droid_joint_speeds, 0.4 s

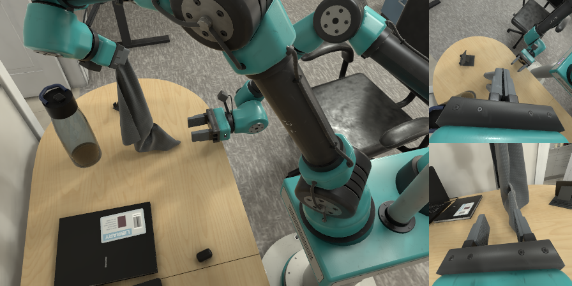R joints -43 78 92 130 64 8, 364 449 105, 0 100 1, 100 0 0, 48. L joints 46 8 90 33 76 -108, 391 603 384, 46 -55 -70, -77 -64 -1, 2. Camera -286 546 862, 60 -15 -78, -24 -97 0

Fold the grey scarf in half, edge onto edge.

[-0.05, 0.01, 0.00, 0.02, 0.01, 0.00, 0.49, 0.04, -0.04, 0.06, 0.00, 0.02, -0.05, 1.00]
